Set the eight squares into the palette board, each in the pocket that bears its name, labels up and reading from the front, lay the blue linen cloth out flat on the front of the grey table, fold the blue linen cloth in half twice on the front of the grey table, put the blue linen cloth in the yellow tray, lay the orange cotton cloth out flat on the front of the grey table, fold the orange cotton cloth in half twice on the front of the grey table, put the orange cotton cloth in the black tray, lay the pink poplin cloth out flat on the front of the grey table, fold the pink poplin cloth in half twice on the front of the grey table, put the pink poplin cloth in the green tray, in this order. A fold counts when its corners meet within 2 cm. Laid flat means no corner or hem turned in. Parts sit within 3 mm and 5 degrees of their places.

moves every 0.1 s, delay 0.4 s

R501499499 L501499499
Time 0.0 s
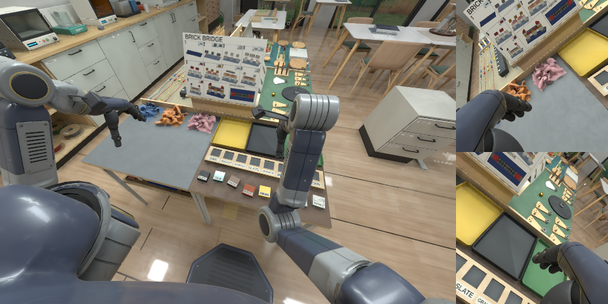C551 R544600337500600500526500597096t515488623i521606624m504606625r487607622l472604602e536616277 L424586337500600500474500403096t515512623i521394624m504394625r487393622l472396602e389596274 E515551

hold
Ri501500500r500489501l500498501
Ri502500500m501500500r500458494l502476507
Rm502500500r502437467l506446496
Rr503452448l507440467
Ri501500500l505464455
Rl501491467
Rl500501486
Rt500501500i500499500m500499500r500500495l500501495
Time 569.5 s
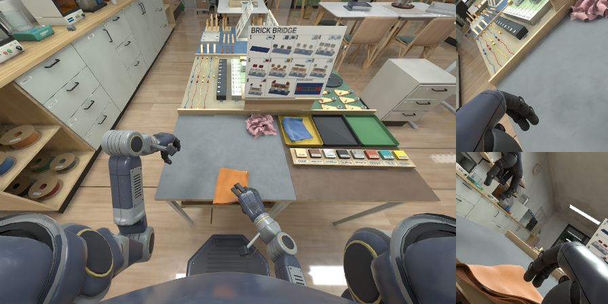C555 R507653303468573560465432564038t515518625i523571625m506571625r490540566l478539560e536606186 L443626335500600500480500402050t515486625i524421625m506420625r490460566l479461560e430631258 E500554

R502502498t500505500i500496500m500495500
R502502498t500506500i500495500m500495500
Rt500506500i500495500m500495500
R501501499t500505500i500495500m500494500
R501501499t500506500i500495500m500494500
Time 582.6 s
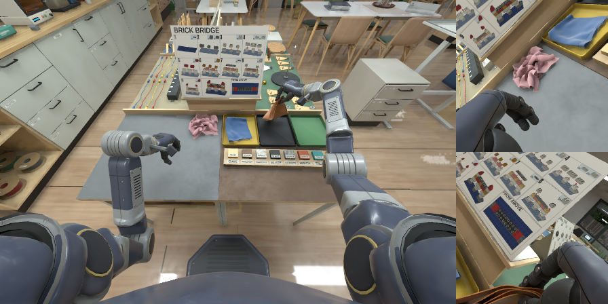C554 R566618412475590535447456573001t516535626i524552626m509550627r490543556l478542551e585597302 L448627335500600500480500402050t515486625i524421625m506420625r490460566l479461560e436632258 E500554

R492499498
R488501497e499503498
R487504496
R493510494
R499514492
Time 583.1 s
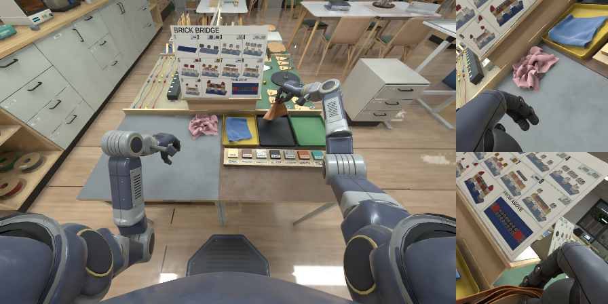C554 R565618412475590535448457573001t516535626i524552626m509550627r490543556l478542551e584598302 L448627335500600500480500402050t515486625i524421625m506420625r490460566l479461560e436632258 E500554

R505514489501500501500
R509511487503500502500
R511510485503500502500
R511510484502500502500
R510510485502500502500
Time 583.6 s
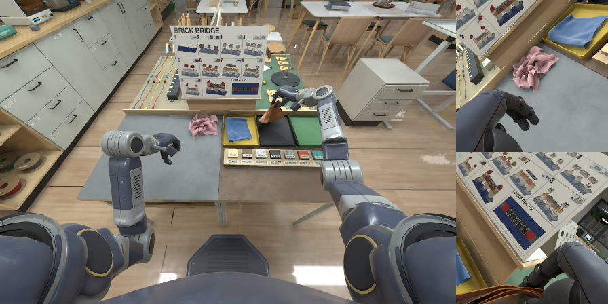C554 R562623410475590536448456573001t516535626i524552626m509550627r490543556l478542551e584602299 L448628335500600500480500402050t515486625i524421625m506420625r490460566l479461560e436632258 E500554

R509510485502500502500
R508509485503500502500
R509508486503500502500
R508509485502500501500
R508511484502500501500
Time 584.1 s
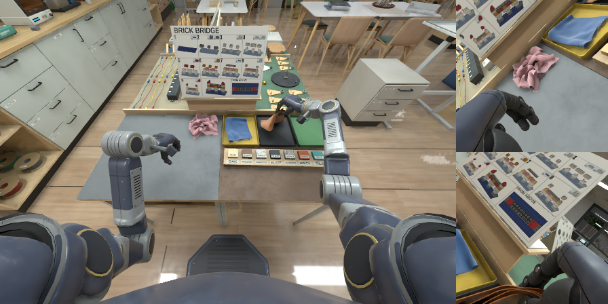C554 R568629402472587540450451571001t516535626i524552626m509550627r490543556l478542551e585610291 L448628335500600500480500402050t515486625i524421625m506420625r490460566l479461560e436632258 E500554

R508513484503499502500
R508513485503499502500
R508514485502500502500
R507514486503500502500
R505515488503500502500
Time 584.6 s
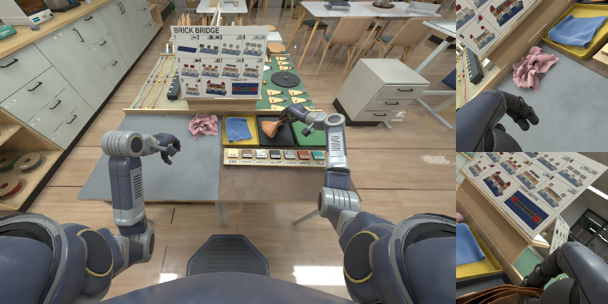C554 R572635395469584544451446569001t516535626i524552626m509550627r490543556l478542551e584617283 L448628335500600500480500402050t515486625i524421625m506420625r490460566l479461560e436632258 E500554

R504517490502500502500
R503518493
R503519496499500499500
R502518499498500498500
R501515500498500498500
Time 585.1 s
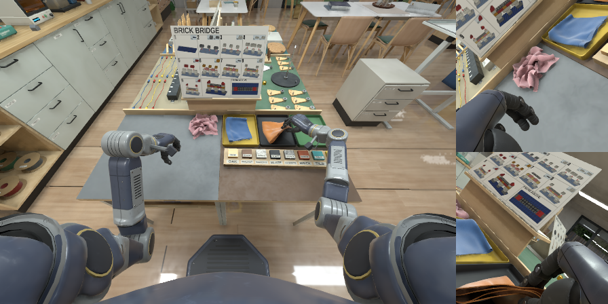C554 R576643388466580549453441565001t516535626i524552626m509550627r490543556l478542551e582622277 L448628335500600500480500402050t515486625i524421625m506420625r490460566l479461560e436632258 E500554

R500511500
R500508500499500499500
hold
R500500499
hold
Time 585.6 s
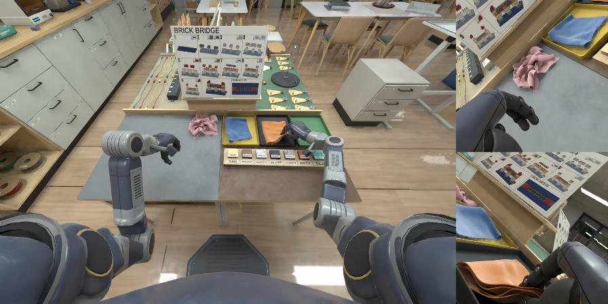C554 R578653387467582547452443567001t516535626i524552626m509550627r490543556l478542551e581623276 L448628335500600500480500402050t515486625i524421625m506420625r490460566l479461560e436632258 E500554

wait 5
R500499500
R500499502
R499500504
R499500504
R500500504
R500500503
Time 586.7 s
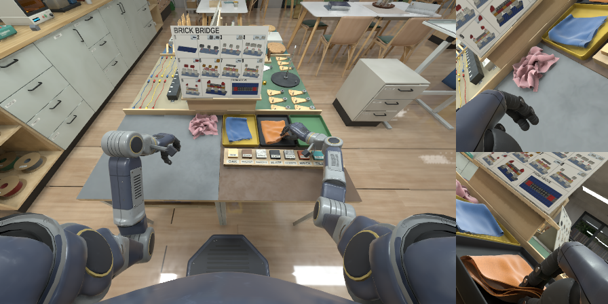C554 R578655387467582546452443567001t516535626i524552626m509550627r490543556l478542551e582622277 L448628335500600500480500402050t515486625i524421625m506420625r490460566l479461560e436632258 E500554

R499500501
hold
hold
hold
R499498500t501525491i497490496m497490494r500500501l500500501
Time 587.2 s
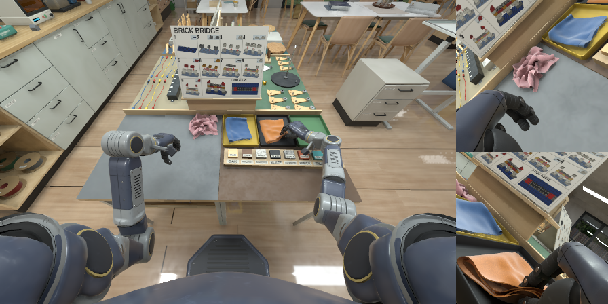C554 R578655390467582546452443567001t516535626i524552626m509550627r490543556l478542551e582621279 L448628335500600500480500402050t515486625i524421625m506420625r490460566l479461560e436632258 E500554

R498497501t500511495i500503500m498500496r500500503l501498502
R497497502t499496498i500512500m498513499r500498508l501498505
R497497502t499489499i500514500m498516500r500499506l501498507e504498502
R498496502t499487500i499516500m498516500r500499503l500499506
R498495502t500492500i499507499m499507499r500500502
R498496502t500498500i500501499
R498498501r500500502
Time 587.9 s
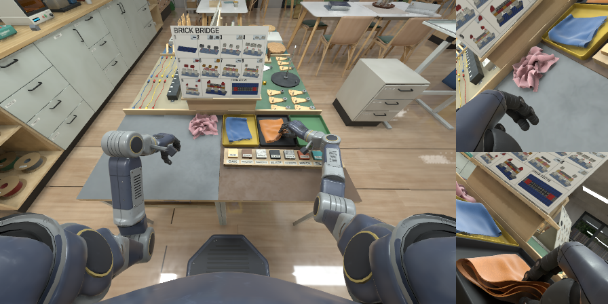C554 R577654391467582546452443567009t515535624i524559626m507558625r490541562l479540555e582620280 L448628335500600500480500402050t515486625i524421625m506420625r490460566l479461560e436632258 E500554

R499499498498500499500i500499500
R500499495496500498500r500499501
R501498493495500496500
R501498492494500496500
R502498493494500496500
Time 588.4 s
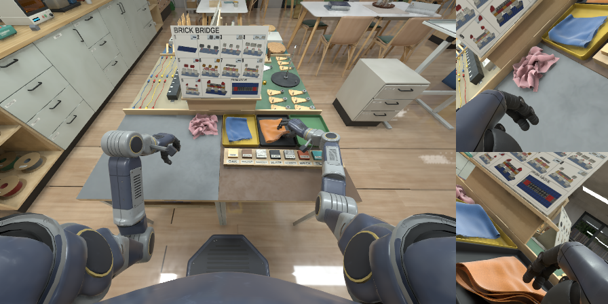C554 R576653392467583546452444567029t515525625i524569625m506569625r490541565l479539559e583620281 L448627335500600500480500402050t515486625i524421625m506420625r490460566l479461560e436632258 E500554

R502499493494500496500
R502498493494500496500
R502497493494500496500
R502496493495500496500
R502496493496500496500
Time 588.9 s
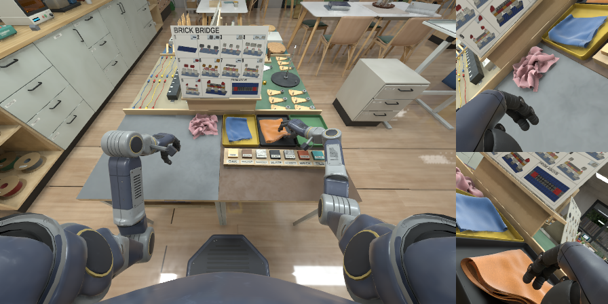C554 R577653388473589537448454573029t515525625i524568626m506569625r490540566l479539559e584620279 L448627335500600500480500402050t515486625i524421625m506420625r490460566l479461560e436632258 E500554

R501497494496500497500
R500497496497500498500
R500498498
hold
hold
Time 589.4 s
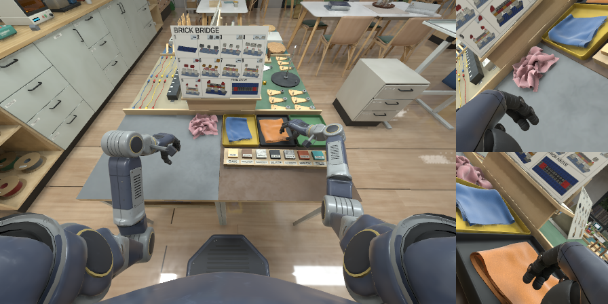C554 R579652385480594528446466577029t515525625i524568626m506569625r490540566l479539559e586620278 L448627335500600500480500402050t515486625i524421625m506420625r490460566l479461560e436632258 E500554

hold
R499491497499500499500t500495500i500505500m500505501
R498483494498501499500
R497475491498501499500
R495471486498501499500t500499500
R491473478496502497500
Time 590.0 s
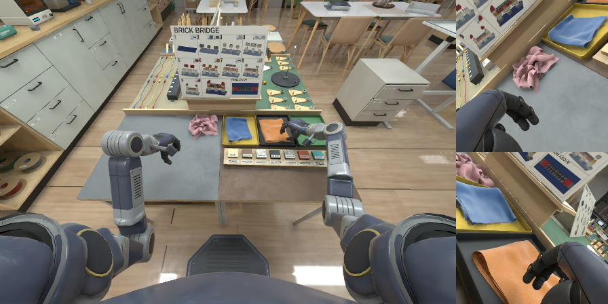C554 R579652384482595526445468577029t515525625i524568626m506569625r490540566l479539559e587619278 L448627335500600500480500402050t515486625i524421625m506420625r490460566l479461560e436632258 E500554

R487479470494503496500
R484483465493503496500
R484484462493503496500
R483485460493503497500e496508485
R483486461493503497500
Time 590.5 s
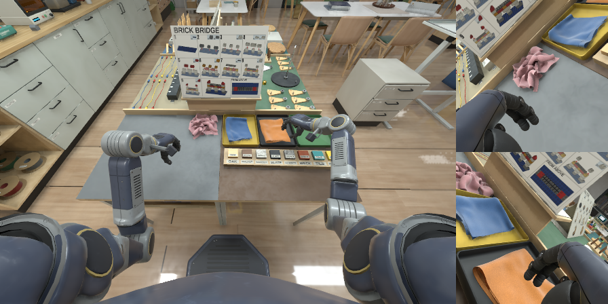C554 R577639377485596522446473580038t515520625i524573626m506574626r490540566l479539559e588620275 L448627335500600500480500402050t515486625i524421625m506420625r490460566l479461560e436632258 E500554

R484488464494503497500
R485489468495502497500
R489492475495501497500
R493496482496501498500
R497498490
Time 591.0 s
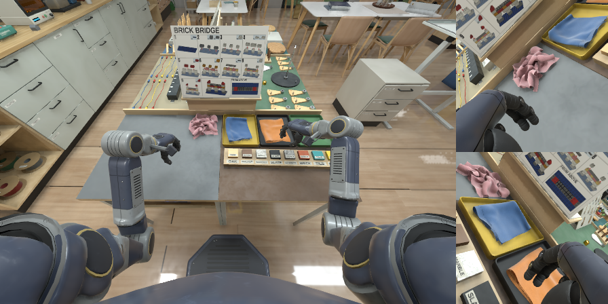C554 R568631357493599511450487586038t515520625i524573626m506574626r490540566l479539559e585626266 L448627335500600500480500402050t515486625i524421625m506420625r490460566l479461560e436632258 E500554

hold
hold
hold
B500503500
B500512500
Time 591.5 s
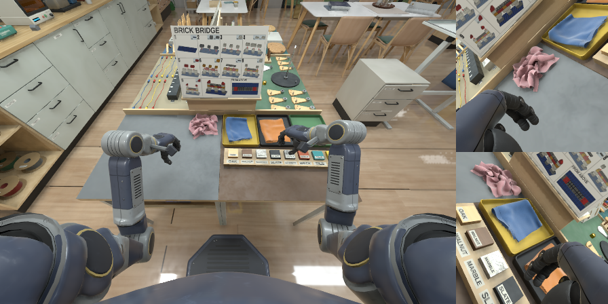C554 R564627345498600505452495588038t515520625i524573626m506574626r490540566l479539559e582628263 L448627336500600500480500402050t515486625i524421625m506420625r490460566l479461560e436632258 E500554

B500525500
B500537500
R494498499 B500548500
B500556500
B500561500
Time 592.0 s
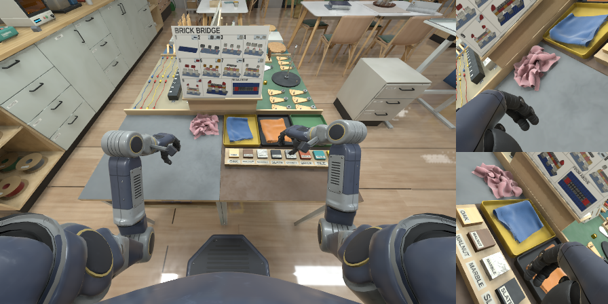C554 R562628345497600505452494588038t515520625i524573626m506574626r490540566l479539559e581628263 L446627336499600500480500402050t515486625i524421625m506420625r490460566l479461560e434632258 E500554

B500562500
B500561500
B500558500
B500552500
B500543500
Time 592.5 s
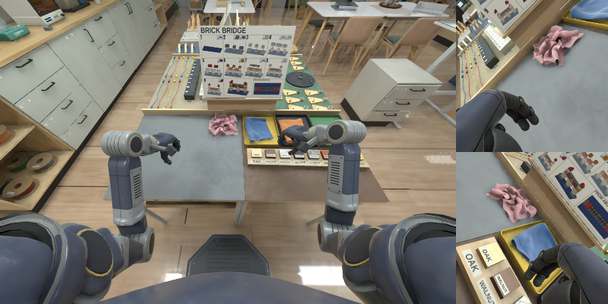C554 R558625345498600505453495588038t515520625i524573626m506574626r490540566l479539559e580625263 L442625336500600500480500402050t515486625i524421625m506420625r490460566l479461560e433629259 E500554

B500532500
L503499499 B500520500
hold
hold
hold
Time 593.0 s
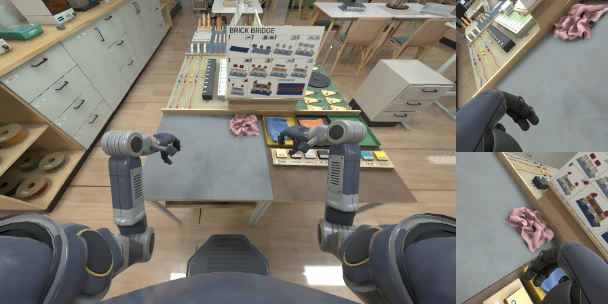C555 R559625342498600505454495589038t515520625i524573626m506574626r490540566l479539559e579625260 L443625335500600500478500402050t515486625i524421625m506420625r490460566l479461560e432630258 E500554

hold
hold
hold
hold
hold
